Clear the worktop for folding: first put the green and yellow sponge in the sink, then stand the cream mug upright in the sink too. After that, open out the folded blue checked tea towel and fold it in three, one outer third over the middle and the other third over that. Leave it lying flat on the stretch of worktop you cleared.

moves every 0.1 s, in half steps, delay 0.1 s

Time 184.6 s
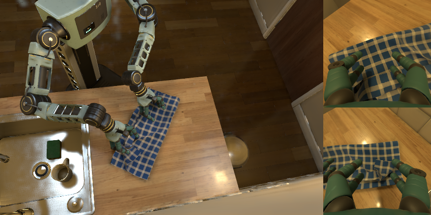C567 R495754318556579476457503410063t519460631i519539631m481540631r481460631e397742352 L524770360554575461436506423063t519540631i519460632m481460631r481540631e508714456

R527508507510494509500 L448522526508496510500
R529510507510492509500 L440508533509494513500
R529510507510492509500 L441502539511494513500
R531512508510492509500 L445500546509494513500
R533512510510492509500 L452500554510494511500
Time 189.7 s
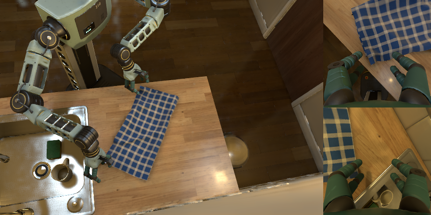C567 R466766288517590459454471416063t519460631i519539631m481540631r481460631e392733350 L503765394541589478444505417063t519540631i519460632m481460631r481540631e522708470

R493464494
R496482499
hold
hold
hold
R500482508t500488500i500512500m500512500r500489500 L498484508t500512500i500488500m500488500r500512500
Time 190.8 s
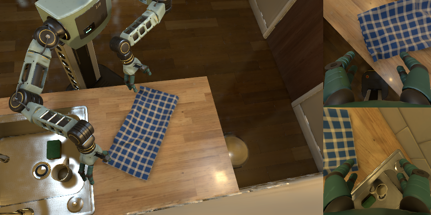C567 R464750290517590459454471416099t519442631i519557631m481557631r481443631e393729349 L503754397540589478444505417098t519557631i519443631m481443631r481557631e523704472

R487384567 L501392548
R485394568 L502402548
R487416559 L502422540e503458530
R491442543e507478498 L502444532e498458524
R496466526e505482497 L501468519e494466515
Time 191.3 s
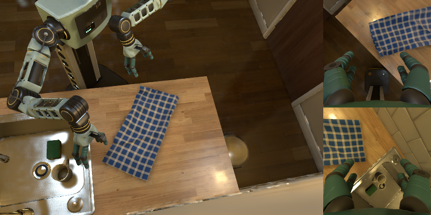C567 R462729302517589459454470417100t519442631i519558631m481558631r481442631e393723348 L503734405540589477444505418099t519558631i519442631m481442631r481558631e525694479

hold
hold
hold
hold
hold
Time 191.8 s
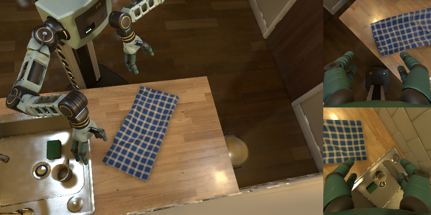C567 R461726304517590459454471416100t519442631i519558631m481558631r481442631e393721347 L503732407541589478444505417099t519558631i519442631m481442631r481558631e524690482

hold
hold
hold
hold
hold
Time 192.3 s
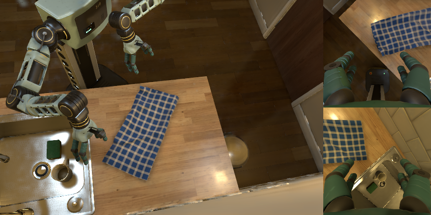C567 R461726304517590459454471416100t519442631i519558631m481558631r481442631e393721347 L503732407541589478444505417099t519558631i519442631m481442631r481558631e524690482

done
